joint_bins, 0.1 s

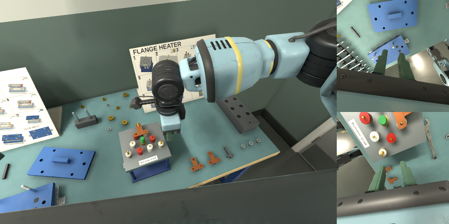R joints 109 20 -105 107 92 -77 -6, 394 -45 179, -1 -2 -100, 100 4 -1, 34. L joints 128 83 -112 125 94 -91 10, 339 398 252, 0 0 -100, -53 -85 0, 25. Torso joints 494. Base. Head -7 50. Camera 121 -9 613, 63 -8 -77, -12 -99 0

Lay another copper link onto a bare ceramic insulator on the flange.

127 133 127 134 125 127 101 78 128 128 128 128 128 128 128 58 128 128 128 128 128 128
